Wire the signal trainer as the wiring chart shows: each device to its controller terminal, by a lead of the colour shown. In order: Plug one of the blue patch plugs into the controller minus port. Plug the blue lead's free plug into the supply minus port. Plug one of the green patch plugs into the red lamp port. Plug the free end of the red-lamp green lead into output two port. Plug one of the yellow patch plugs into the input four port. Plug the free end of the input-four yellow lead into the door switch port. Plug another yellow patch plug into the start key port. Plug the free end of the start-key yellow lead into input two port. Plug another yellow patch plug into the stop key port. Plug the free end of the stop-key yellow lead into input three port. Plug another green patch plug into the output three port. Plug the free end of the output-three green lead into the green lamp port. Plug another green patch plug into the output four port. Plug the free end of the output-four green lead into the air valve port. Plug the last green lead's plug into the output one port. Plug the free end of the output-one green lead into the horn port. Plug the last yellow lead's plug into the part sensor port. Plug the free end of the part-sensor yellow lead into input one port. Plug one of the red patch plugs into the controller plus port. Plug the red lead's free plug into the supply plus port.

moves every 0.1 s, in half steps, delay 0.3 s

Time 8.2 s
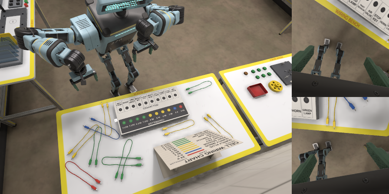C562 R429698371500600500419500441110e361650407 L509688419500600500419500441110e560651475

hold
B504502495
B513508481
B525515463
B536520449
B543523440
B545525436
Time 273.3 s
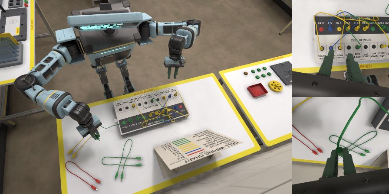C562 R449721300521593469570507571012e368674351 L556696388503590457400500493028e593671473

R505496525503468511500
R505496523503468511500
R507496523503466511500
R507496523502468513500
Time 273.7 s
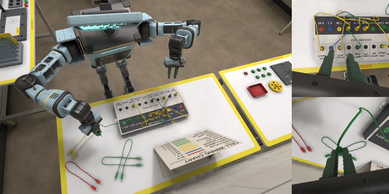C562 R451720306521595478547510588012e370674350 L556696388503590457400500493028e593671473

R507496525502468513500e515486499
R505498523503468511500 Le501506498
R505498523503468511500
R505498523503468511500
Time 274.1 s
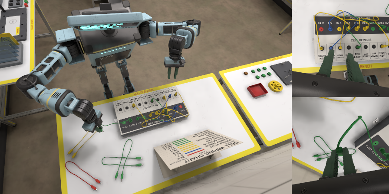C562 R452719310517597484526512596012e372673350 L556696388503590457400500493028e593671473

R505494523503466511500
R505498523502466513500e517488499
R506498521500468513500 Le500502500
R506496521501470511500
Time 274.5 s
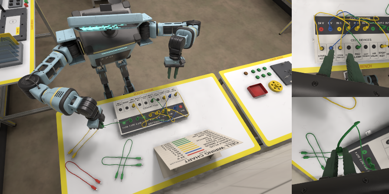C562 R453718316511599490497511599012e376671349 L556696388503590457400500493028e593671473

R505496512500482506500
R501504504501494503500
hold
hold
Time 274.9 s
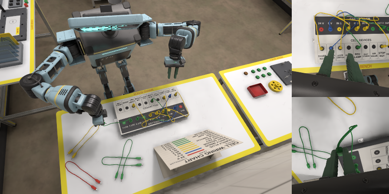C562 R455717320506600492475509596012e378668349 L556696388503590457400500493028e593671473

R501500509499486504500
R503500518498472508500
R506500521497466510500
R507500519496466511500
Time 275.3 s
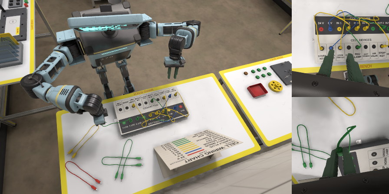C562 R455718321505600492472508596012e379669348 L556696388503590457400500493028e593672473

R507500519496468511500
R507502519497468510500
R507504519496466507500
R505504518494466506500
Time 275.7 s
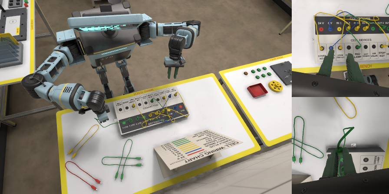C562 R456718325500600491450508586012e381668348 L556696388503590457400500493028e593672473

R505504516494468506500
R508504515494468506500
R508506515492466506500
R508508515490466505500
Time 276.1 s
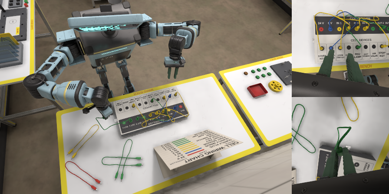C562 R457719329496599486430507571012e383668348 L556696388503590457400500493028e593672473

R508508515491468503500
R510508516489468503500
R508508513489468503500
R508508513489466503500e495496503
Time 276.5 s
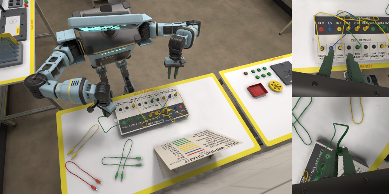C562 R459720332496598479414507551012e384668348 L556696388503590457400500493028e593672473

R508508515489466501500 Le500500500
R508508515489468501500
R510506514489468501500
R510512516489468503500
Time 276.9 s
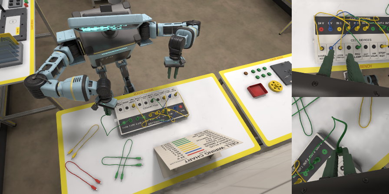C562 R461722335501595470403509524012e383667348 L556697388503590457400500493028e593672473

R510508514489468503500
R510508516489468503500
R510510516489468501500
R510510516489466501500
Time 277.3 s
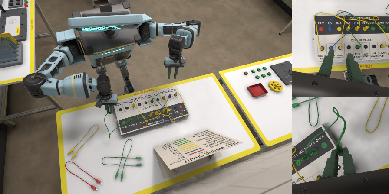C562 R463723338508593463400509502012e382667348 L556697388503590457400500493028e593672473

R510510516487466500500
R508510515488468498500
R510510516490468499500
R510510516490468499500
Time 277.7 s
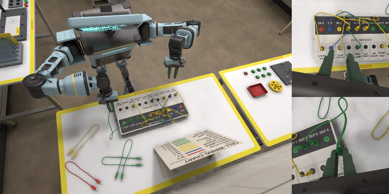C562 R465726342516590459403506476012e381669348 L556696388503590457400500493028e593672473

R510512516488468498500
R510512516489466496500
R512512516491466495500
R510510516492468493500
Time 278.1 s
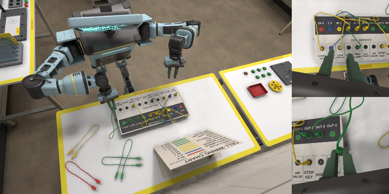C562 R467728346529585456414504450012e378671348 L556696388503590457400500493028e593672473

R512512516490468491500e475512505
R512514514490468491500
R510514516490468491500
R508514515493468489500
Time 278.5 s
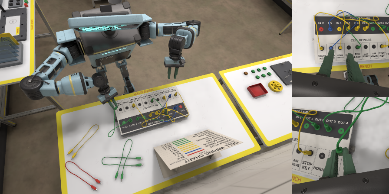C562 R469730349541581458427502432012e374674349 L556696388503590457400500493028e593672473

R508514515493470489500
R508514513494474492500
R509516511496478492500
R508518509496482494500
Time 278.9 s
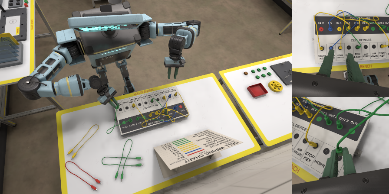C562 R472734352558574466448501415012e366679351 L556696388503590457400500493028e593671473

R504524506497488497500
R503526503
R504522501
R504514501
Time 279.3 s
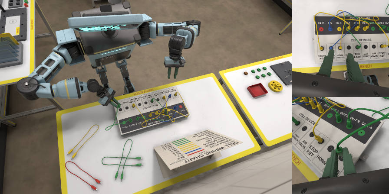C562 R474737354566570472461500408012e364682351 L556696388503590457400500493028e593671473

R500508500
hold
hold
hold
